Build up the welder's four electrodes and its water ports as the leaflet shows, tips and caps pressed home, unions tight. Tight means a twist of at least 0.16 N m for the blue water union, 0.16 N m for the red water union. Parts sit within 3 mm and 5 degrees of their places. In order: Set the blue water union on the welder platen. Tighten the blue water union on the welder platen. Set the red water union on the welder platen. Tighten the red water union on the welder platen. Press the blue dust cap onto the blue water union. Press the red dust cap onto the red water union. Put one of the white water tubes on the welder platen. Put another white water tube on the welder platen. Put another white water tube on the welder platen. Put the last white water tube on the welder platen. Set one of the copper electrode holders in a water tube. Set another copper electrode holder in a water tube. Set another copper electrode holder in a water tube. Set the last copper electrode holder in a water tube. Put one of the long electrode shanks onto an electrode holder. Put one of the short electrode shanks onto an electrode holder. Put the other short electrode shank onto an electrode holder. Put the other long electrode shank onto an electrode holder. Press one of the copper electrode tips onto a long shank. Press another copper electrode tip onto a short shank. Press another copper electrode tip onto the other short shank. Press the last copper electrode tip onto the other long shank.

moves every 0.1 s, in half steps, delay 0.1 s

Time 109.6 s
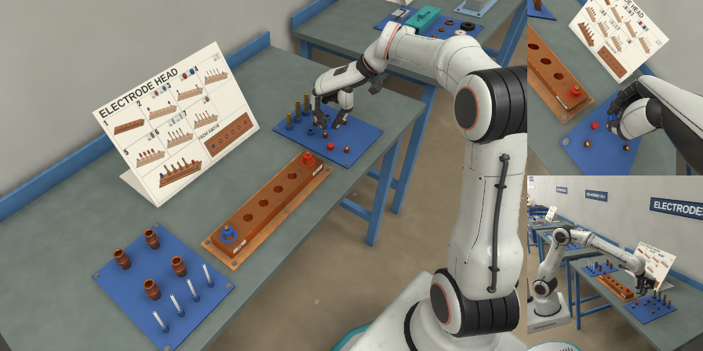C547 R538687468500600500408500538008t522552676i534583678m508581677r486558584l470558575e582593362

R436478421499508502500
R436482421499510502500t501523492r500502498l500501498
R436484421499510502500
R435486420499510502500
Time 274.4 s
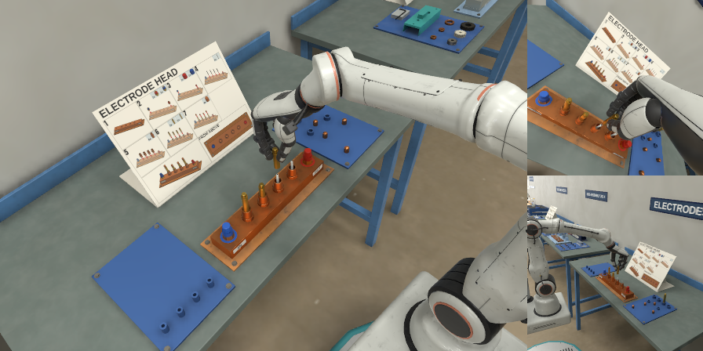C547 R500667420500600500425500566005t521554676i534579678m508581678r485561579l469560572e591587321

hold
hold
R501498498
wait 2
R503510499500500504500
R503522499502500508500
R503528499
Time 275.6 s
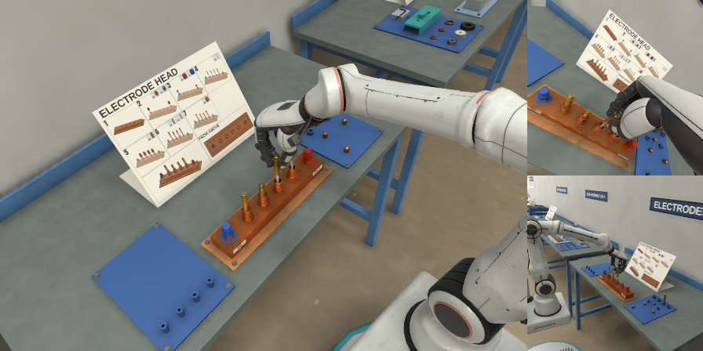C547 R500674420496600501425497566005t521554676i534579678m508581678r485561579l469560572e591587321

R499518497
R499514497
R501510498
hold
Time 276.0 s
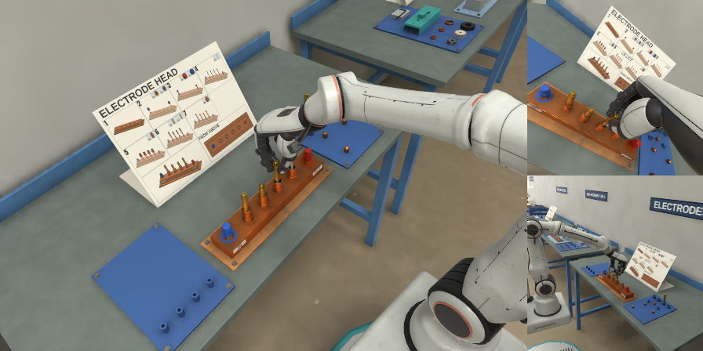C547 R500678419497600501425497566005t521554676i534579678m508581678r485561579l469560572e591587321

hold
hold
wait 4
R503500502
hold
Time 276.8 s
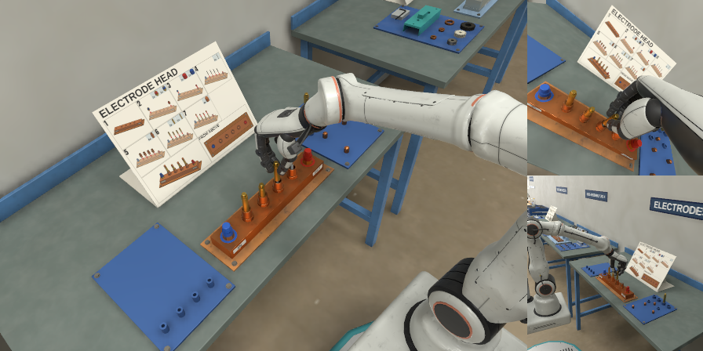C547 R500679419496600501425497566005t521554676i534579678m508581678r485561579l469560572e591587322

hold
hold
R502504501
R503508502
R502510501
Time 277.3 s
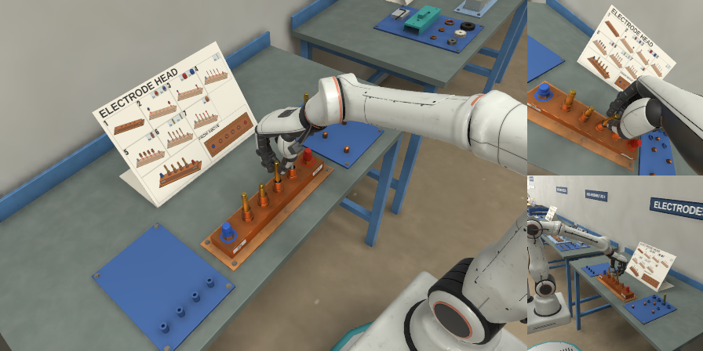C547 R500679420496600501425497566005t521554676i534579678m508581678r485561579l469560572e590587322

R502510501
R500516500
R502520501
R501522498
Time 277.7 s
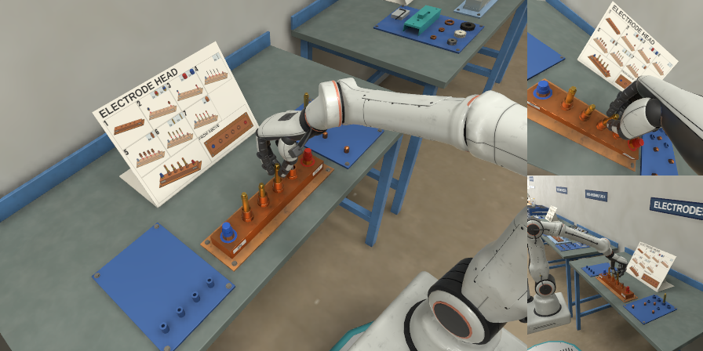C547 R501682420496600501425497566005t521554676i534579678m508581678r485561579l469560572e590587323

R503518499
R501510498
R500504500
R502502501
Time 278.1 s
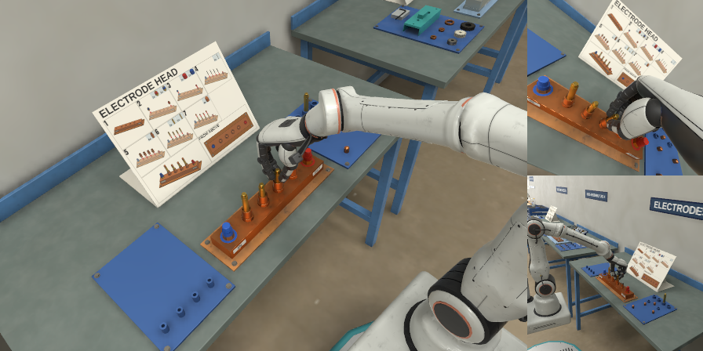C547 R501686420496600501425497566005t521554676i534579678m508581678r485561579l469560572e589586324

hold
hold
hold
Rt500509497i499493497
hold
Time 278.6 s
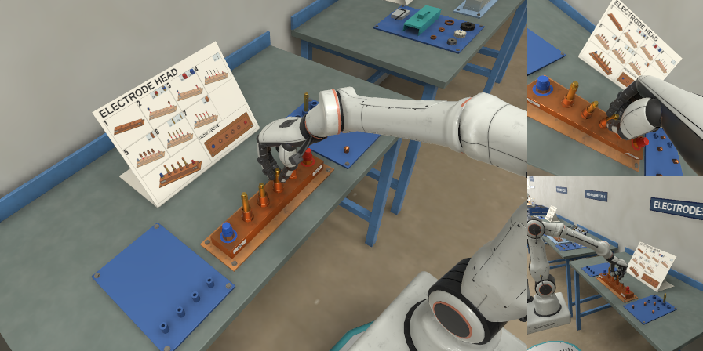C547 R501686420496600501425497566005t521554676i534579678m508581678r485561579l469560572e589586324

hold
Rt500505499i499498500m500498499
R500502500500502500500t500501500i500501501m500500501
R500502500500504500500t500499500i500502500m500501500
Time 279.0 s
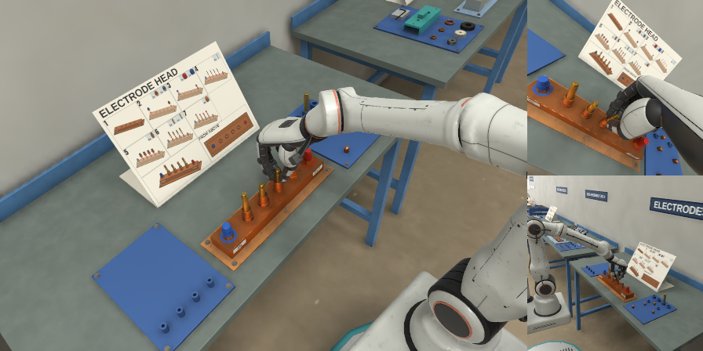C547 R501686420496600501425497566005t521553677i534578678m508581678r485561579l469560572e589586324

Rt500499500i500502500m500502500
R501500498500504500500t500498500i500503500m500502500
R503496499t500498500i500503500m500503500
R503478499t501492500i500509500m500507500r500498505l501497503
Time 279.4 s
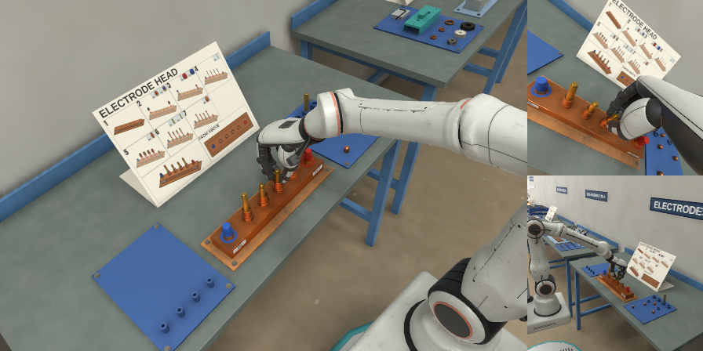C547 R501687420497600501427497568010t521551677i534582678m508583678r485561579l469560572e589586324

R502460501t501494500i500507500m500506500l500498504
R504450512m500503500r500497510l501497508
R508454529r500500506l501499505
R516470557r500500505
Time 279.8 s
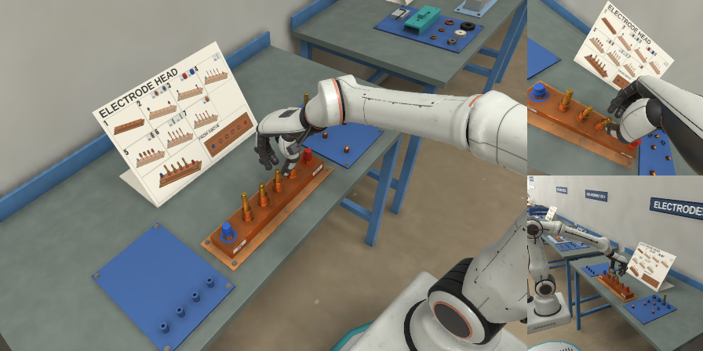C547 R501678422496600501427496568023t522545677i534589678m508589678r486558587l469557578e590587322

R525484581r500500503l500500502
R530492596498500499500m501500500r500500503l500500502
R529496598r500500503l500500502
R528498595501498498500r500499502l501500502
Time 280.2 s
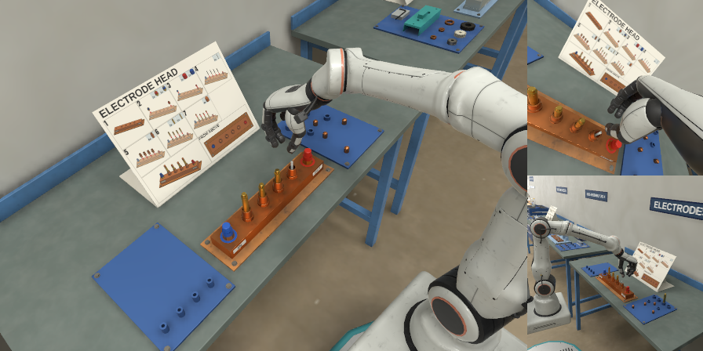C547 R506675439497600500427498568023t522545677i534589678m509588678r486558591l469556582e584586331

R530498596r500499502l501500502
R529498598
R529500598503500499500l501499502
R528500595501500498500
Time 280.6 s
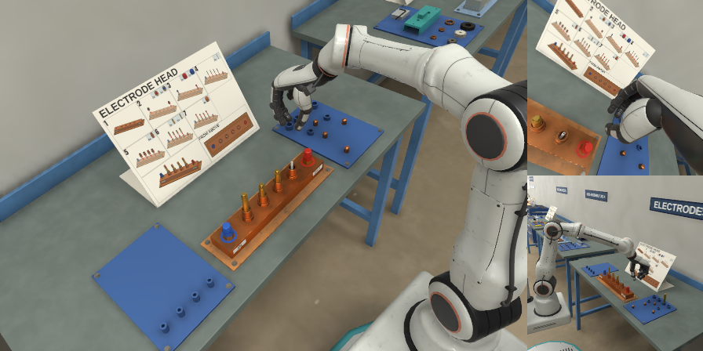C547 R512675461498600499426499567023t522545677i534589678m509588678r486557594l470556584e578588346

R530500596501500498500
R529502593503500499500
R529504593503500499500
R528504595503498499500
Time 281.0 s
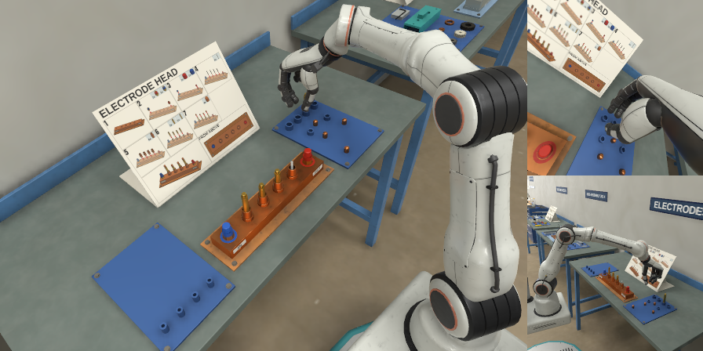C547 R518676482499600499425500566023t522545677i534589678m509588678r486557594l470555585e575594364

R528506592
R527508590503500499500
R524514579
R515520552
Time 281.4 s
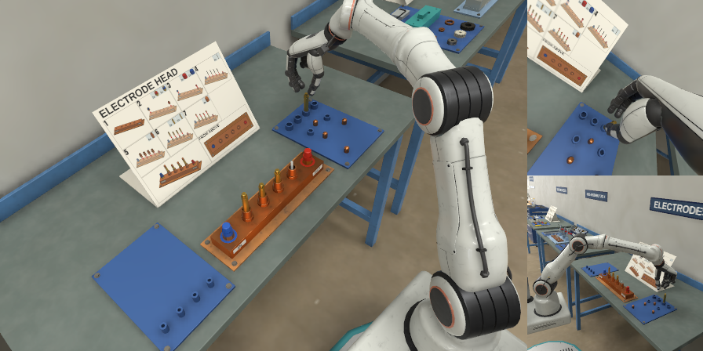C547 R524678502500600499424501565023t522545677i534589678m509588678r486557594l470555585e574605382

R509524527
R501512506
hold
R499496497
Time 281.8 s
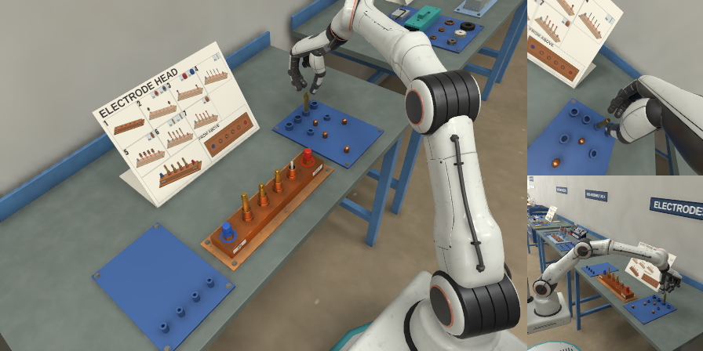C547 R525682508500600499424500566023t522545677i534589678m509588678r486557594l470555585e574611389

hold
hold
hold
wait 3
R499516497
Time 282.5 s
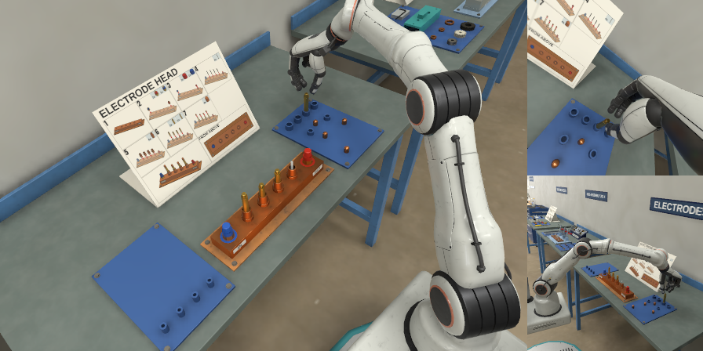C547 R525682508500600500425500566023t522545677i534589678m509588678r486557594l470555585e574611389

R499536497
R501550498
R501546498
R501534498
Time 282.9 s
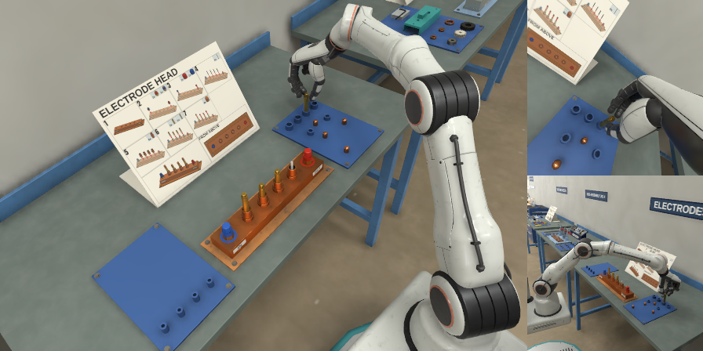C547 R525690508500600500425500566023t522545677i534589678m509588678r486557594l470555585e574612389

R501522498
hold
hold
hold
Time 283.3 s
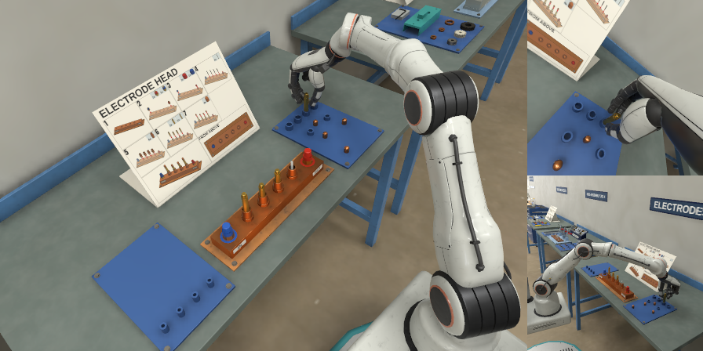C547 R525694508500600500425500566023t522545677i534589678m509588678r486557594l470555585e574612390

hold
hold
hold
R499498497
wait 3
R500498496t500505500i500494500m500495500
hold
Rt500505500i500494500m500494500
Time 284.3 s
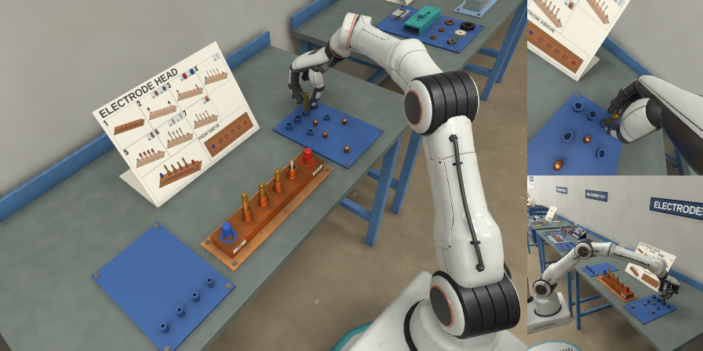C547 R525694508500600500425500566018t522547677i534586678m509586678r486557594l470555585e574612390

Rt500505500i500494500m500494500
Rt500505500i500494500m500494500
Rt499505500i499494500m500494500
Rt499501499i499498499m500498499
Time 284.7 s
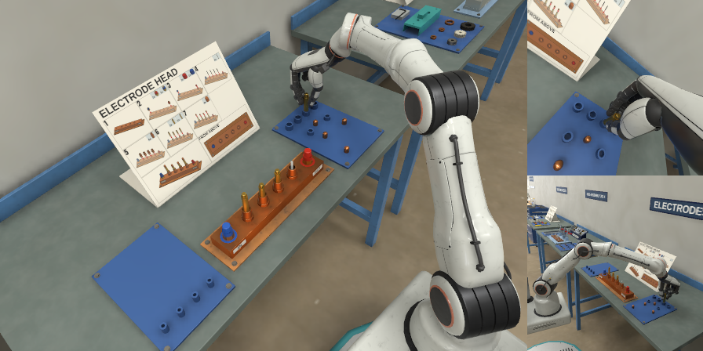C547 R525694508500600500425500566007t522551677i534579679m509580679r486557594l470555585e574612390

Rt500506498i499497499m499497498r500500499l500500499
Rt501511496i499496498m499496497r500500496l500500496
Rt501514496i499495498m499494497l501500496
R500486496r500500496l501501496
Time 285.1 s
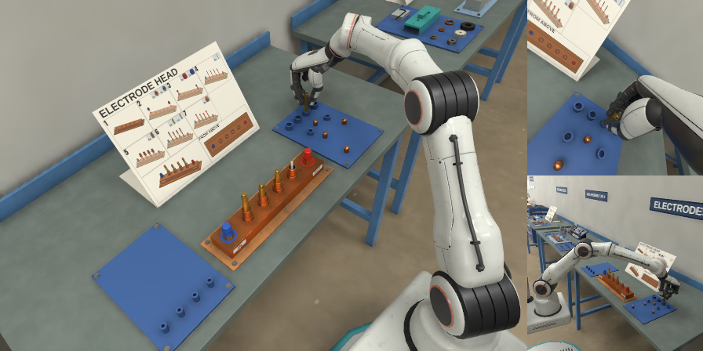C547 R525694508500600500425500566006t522552677i534579678m509579678r486557592l470555583e574612390

R500468496t501508498i499496499m500496499r500500496l501501496
R500450496m500496498r500500496
R498436492t500508498r500501496l501501497
R496428476t500509497i499495498m500495497r500501496l500501497
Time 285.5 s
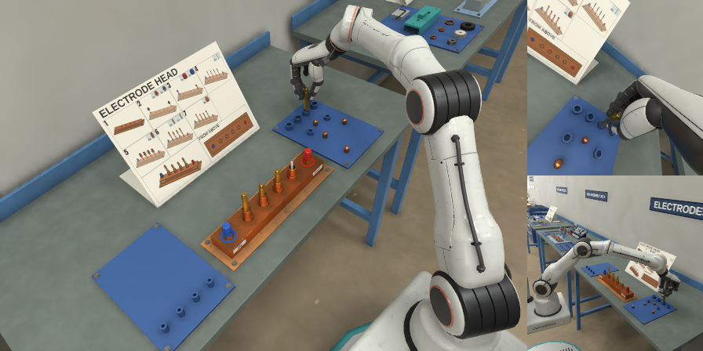C547 R525687507500600500425500566006t522552677i534579679m509579678r486557587l470556578e574611389

R490422451t500510497i499494498r500501496l500501497
R486424428t501512497m500494498r500501496l500501497
R483436414r500501497l500501497
R481452406r499501497l500501498
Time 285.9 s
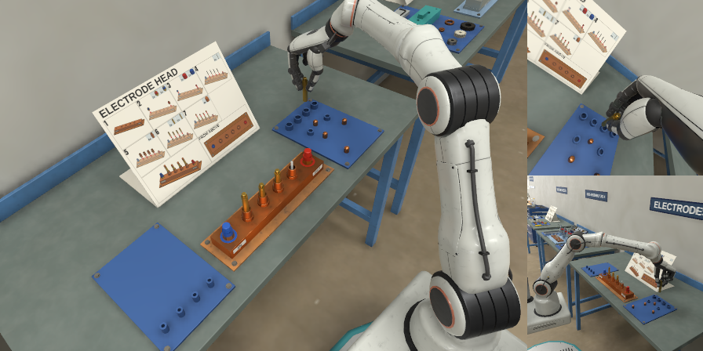C547 R523672496499600501425499566005t522553677i534578678m509580678r486558582l470558574e575603379

R481460399t501511496r499502498l500501498
R480470399
R480474396
R480480396
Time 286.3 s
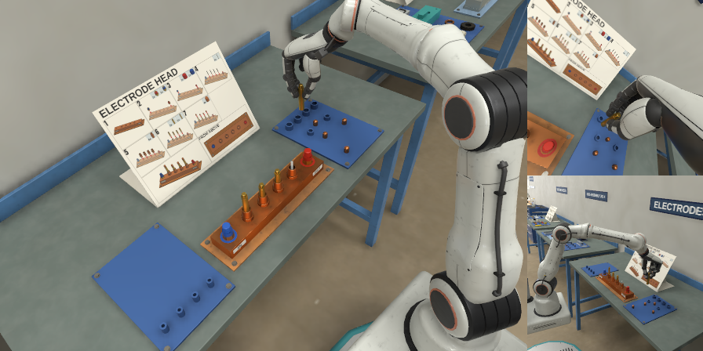C547 R519664474499600501425499566005t522553676i534578678m509580679r486560580l469559572e577592359

R480484396
R478488392
R477492392
R480496399
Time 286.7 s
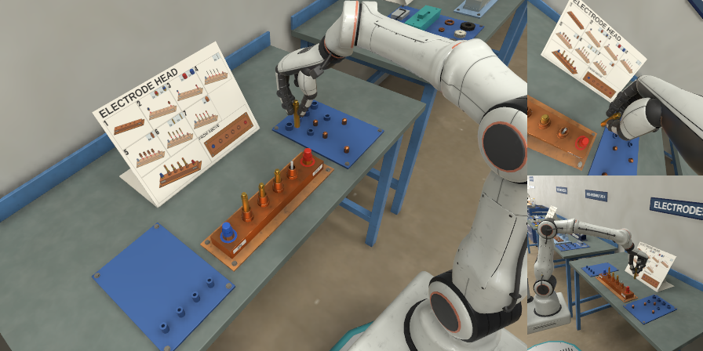C547 R514661452500600501425499566005t522553676i534578678m509580679r486560580l469559572e581587340

R480500399
R485508418
R489518449
R495520478
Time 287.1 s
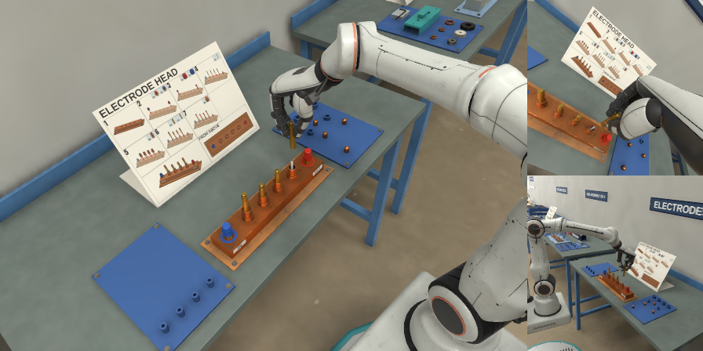C547 R510662433500600501425499566005t522553676i534578678m509580679r486560580l469559572e588586325

R500510493
hold
hold
hold
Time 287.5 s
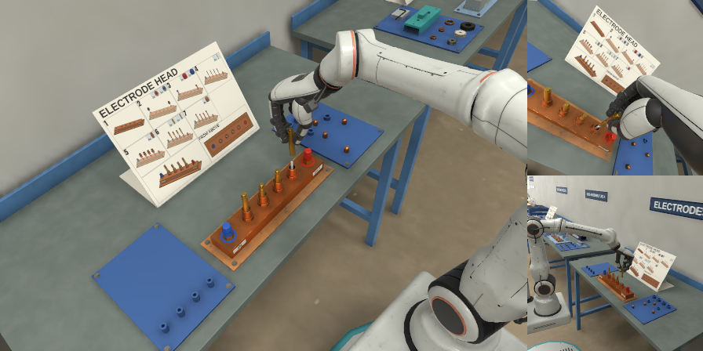C547 R510664431500600500425500566005t522553676i534578678m509580679r486560580l469559572e588586323

hold
hold
R502500501
hold
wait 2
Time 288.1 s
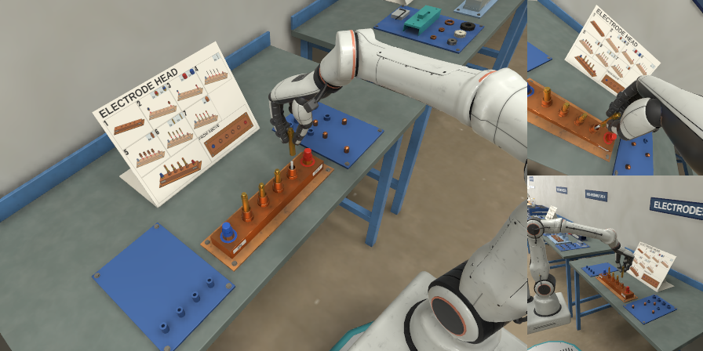C547 R510665431500600500425500566005t522553676i534578678m509580679r486560580l469559572e588586324

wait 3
Rt501510497m499493496r500501499
hold
R501504498501500503500
R503514499505500508500
R506524499506500509500
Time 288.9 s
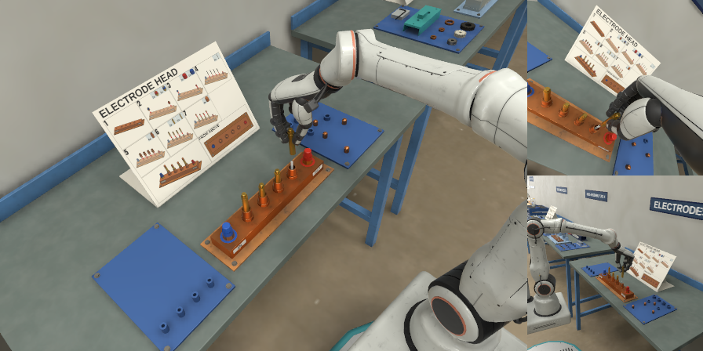C547 R510665431499600500425499566005t522553676i534578678m509579678r486561579l469559572e588586323

R506526499504500505500
R503524499
R500520500
R501518498
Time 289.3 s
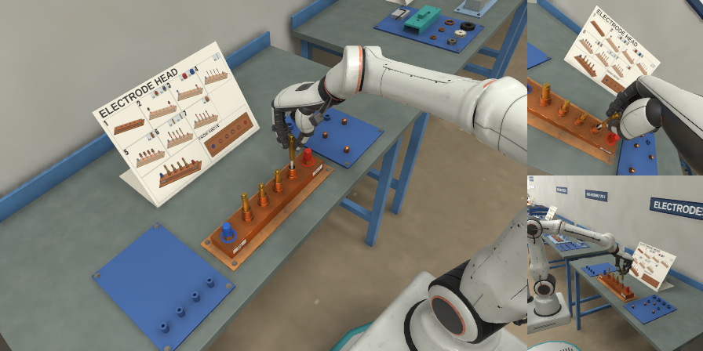C547 R510671431495600503425495565005t522553676i534578678m509579678r486561579l469559572e589587322

R503518499
R504518498
R501512498t499510497i498494497m500495498
R501506498
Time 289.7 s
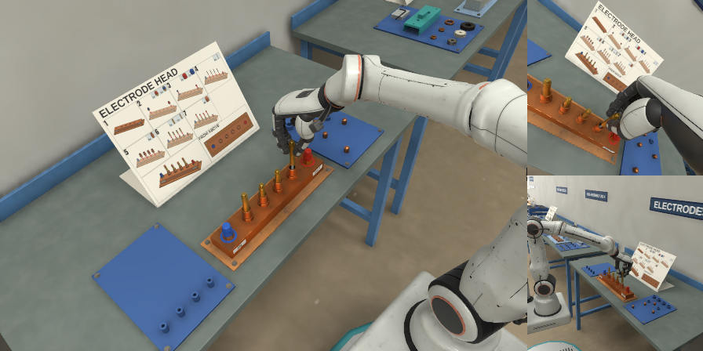C547 R511675431495600503425495565005t522553676i534578678m509579678r486561579l469559572e588586323

hold
hold
hold
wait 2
R500502500504500498500
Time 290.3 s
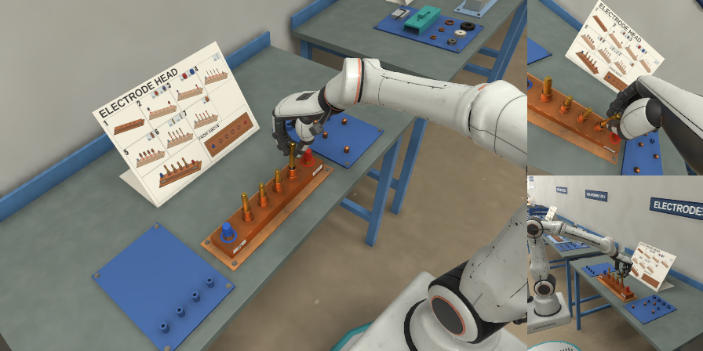C547 R511676431495600503425495565005t521553676i534578678m509579678r486561579l469559572e588586323

R497506501508500495500
R498510499507500497500
R501510498
R500514500
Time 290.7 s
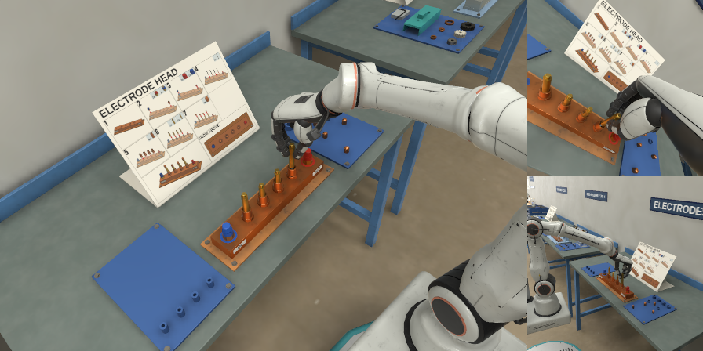C547 R510678431498600507424494565005t521553676i534578678m509579678r486561579l469559572e589586323

R500520500
R500522500
R503518499
R502512501
